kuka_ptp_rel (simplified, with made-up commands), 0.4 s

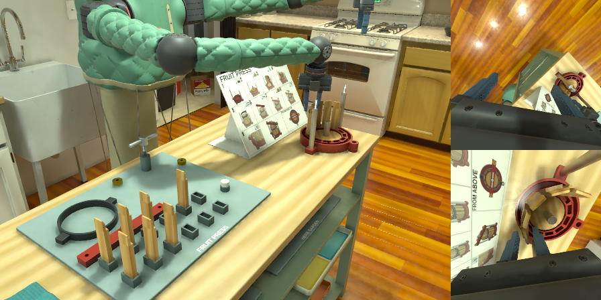R joints 87 16 -92 86 -93 87 -50, 817 102 132, -1 -1 -100, 87 49 -1, 28. L joints 98 61 -81 91 93 -105 61, 810 492 363, 0 0 -100, 51 -86 0, 110. Torso joints 695. Base. Camera 1396 -1096 615, -57 69 -45, 77 63 0

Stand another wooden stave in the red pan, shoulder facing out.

R: PTP_REL {A1 3.63, A2 0.58, A3 2.49, A4 0.65, A5 3.21, A6 3.75, A7 0.71}
L: PTP_REL {A1 0.02, A2 0.03, A3 0.01, A4 0.05, A5 0.01, A6 -0.02, A7 0.03}
